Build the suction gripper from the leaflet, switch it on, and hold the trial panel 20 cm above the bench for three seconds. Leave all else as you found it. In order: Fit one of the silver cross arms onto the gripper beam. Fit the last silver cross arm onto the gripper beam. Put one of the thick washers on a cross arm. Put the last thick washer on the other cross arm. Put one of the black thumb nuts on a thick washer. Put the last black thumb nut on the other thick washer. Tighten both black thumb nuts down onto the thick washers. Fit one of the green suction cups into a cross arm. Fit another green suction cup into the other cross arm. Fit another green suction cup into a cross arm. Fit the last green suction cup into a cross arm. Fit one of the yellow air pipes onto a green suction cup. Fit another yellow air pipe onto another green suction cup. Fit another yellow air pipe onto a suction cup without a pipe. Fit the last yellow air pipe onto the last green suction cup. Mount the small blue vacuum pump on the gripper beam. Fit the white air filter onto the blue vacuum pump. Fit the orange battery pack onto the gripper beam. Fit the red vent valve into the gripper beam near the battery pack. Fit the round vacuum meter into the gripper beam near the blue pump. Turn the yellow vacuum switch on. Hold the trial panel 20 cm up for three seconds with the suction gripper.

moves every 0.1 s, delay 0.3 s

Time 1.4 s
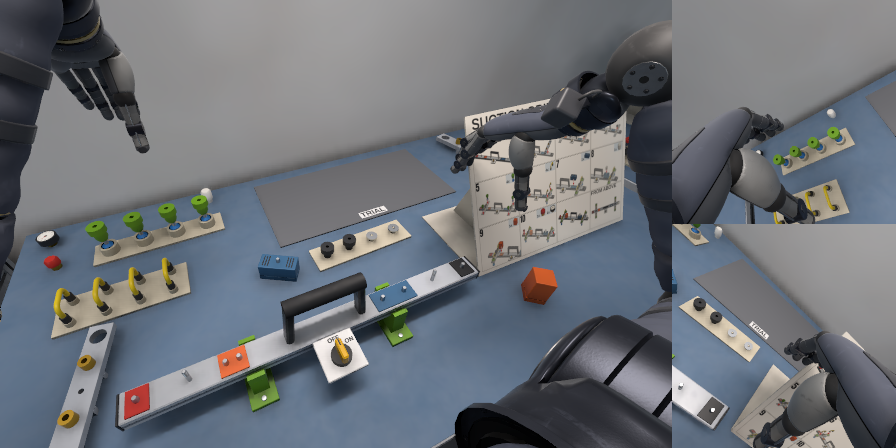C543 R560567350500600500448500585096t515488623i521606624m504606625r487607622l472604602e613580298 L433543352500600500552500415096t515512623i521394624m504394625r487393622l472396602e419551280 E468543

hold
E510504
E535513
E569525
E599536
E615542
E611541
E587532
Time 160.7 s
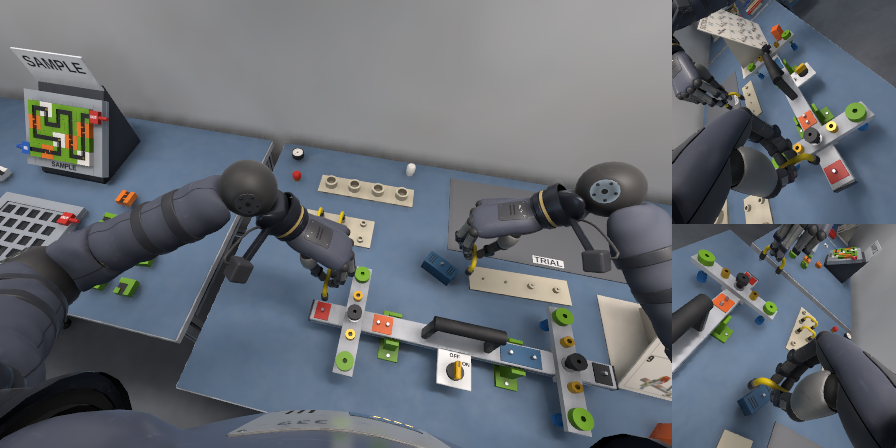C556 R568625318499600500403499524003t515537624i523555625m506555625r490542556l478541551e616599247 L498622304500600501403500523003t515463624i523445625m506444625r489457556l478458551e401594294 E506557

R550499464e512477455 L510518473
R549502466e504485459 L504519489
R543509470 L500513498
R536515475
R523520484
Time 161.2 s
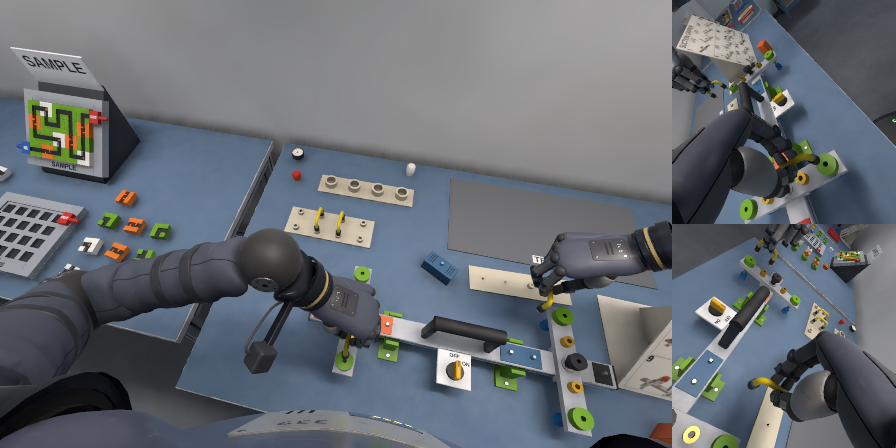C556 R594622299499600500403499523003t515537624i523555625m506555625r490542556l478541551e627586222 L506627283500600500403500523003t515463624i523445625m506444625r489457556l478458551e408603290 E506557

R511520493
R503513498
R501504500 L500500500
R500500500500500499500
hold
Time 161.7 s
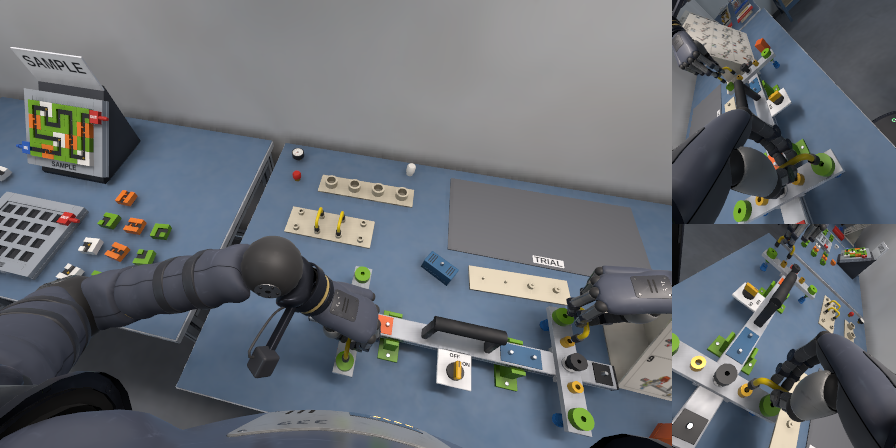C556 R607630290499600500403499523003t515537624i523555625m506555625r490542556l478541551e624586211 L506630283500600500403500523003t515463624i523445625m506444625r489457556l478458551e408604288 E506557

R500500500500499500500 L500500500
R500502500500497500500 L500503500500501501500
R500503500500495500500 L500506500499501502500
L500505500
R500501500 L500502500500500501500
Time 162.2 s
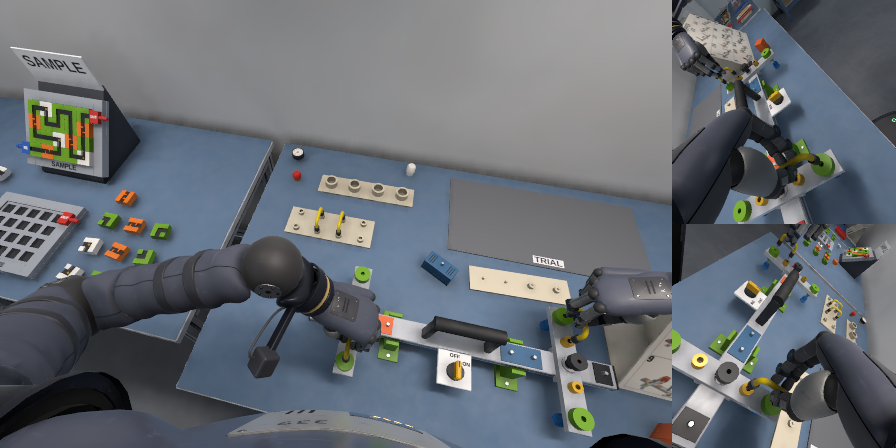C556 R607630290500600500402500522003t515537624i523555625m506555625r490542556l478541551e624586211 L506630283500600500403500523003t515463624i523445625m506444625r489457556l478458551e408604288 E506557

hold
hold
Rt501515495i499494498r500501499
L500500500500500499500
R500501501 L500501500
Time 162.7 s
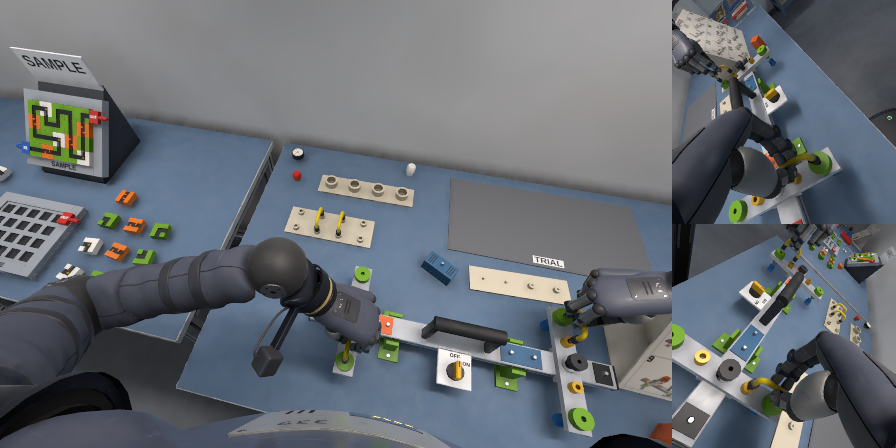C556 R607631290500600500402500518003t515537624i523555625m506555625r490542556l478541551e625585212 L506632283498600499403498524003t515463624i523445625m506444625r489457556l478458551e409604288 E506557

R500503501 L500503500
R500505500 L500505500
R500505500 L500505500
R500505500 L500505500
R500505500 L500505500
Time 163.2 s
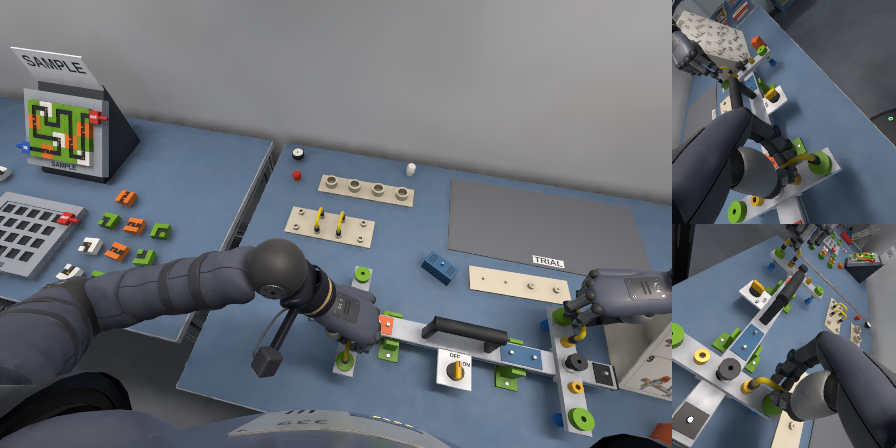C556 R607632290500600500402500518003t515537624i523555625m506555625r490543556l478541551e625586212 L506632283498600499403499524003t515463624i523445625m506444625r489457556l478458551e408604287 E506557

R500505500 L499505500
L499504500
R500500500 L500500500
hold
hold
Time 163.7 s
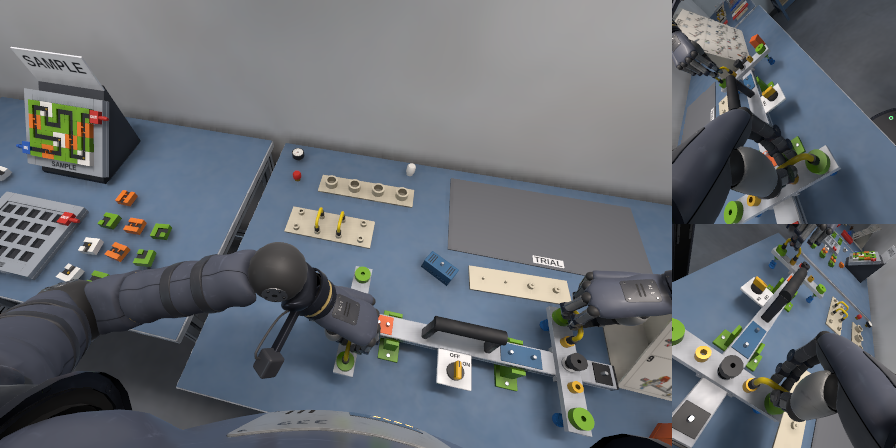C556 R607634290500600500402500518003t515537624i523555625m506554625r490543556l478541551e624586212 L506635283499600500403499524003t515463624i523445625m506445625r489457556l478458551e408605287 E506557

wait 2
Rt501514495i499494498m500494497 Lt501488496i499506498m500506498
R500500501t501506498i500497499m500497499 L500499501t501494498i500503499m500503499
R500499501t500499500i500501500m500501500 Lt500501500i500499500m500499500
R500497501t500498500i500502500m500502500 L500498500t500502500i500498500m500498500
R500490500t500498500i500503500m500503500 L501490500t500503500i499497500m500497500
R498482501t500497500i500504500m500504500 L501482502t500503500i500496500m500496500
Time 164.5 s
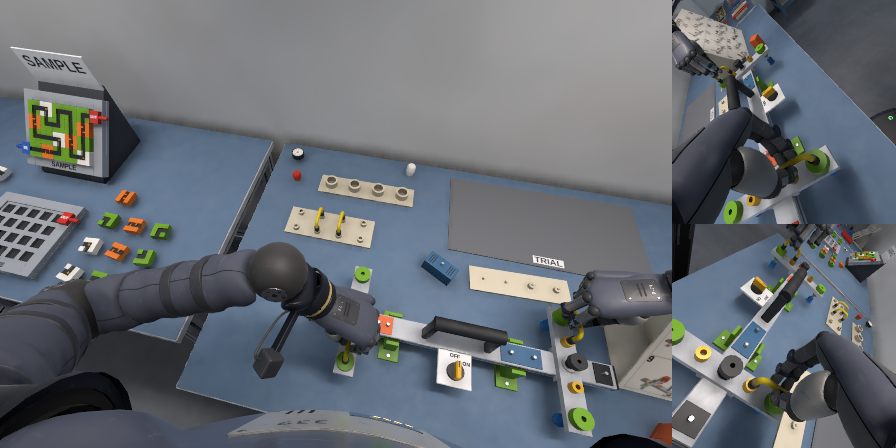C556 R607634290500600500402500518004t515536625i524555625m506555625r490543556l478541551e625586212 L506634283499600499403499524004t515463624i524445625m507445625r489457556l478458551e408605287 E506557

R490480508t500493500i500508500m500509500r500499502l500499502 L499480511t500505500i500493500m500493500r500502502l500501501
R479483517t500498500i500504500m500504500r500498506l500499503 L496483523t500503500i500496500m500495500r500502506l501502505
R467490527t500498500i500503500m500504500r500499505l501497504 L492489541t500502500i500497500r500500505l501501504
R457496535500501500500i500501500r500499503l501499505 L490495554t500501500r500500503l501502504
R453502538r500500502 L488501560500500499500m500499500r500500502l501502503
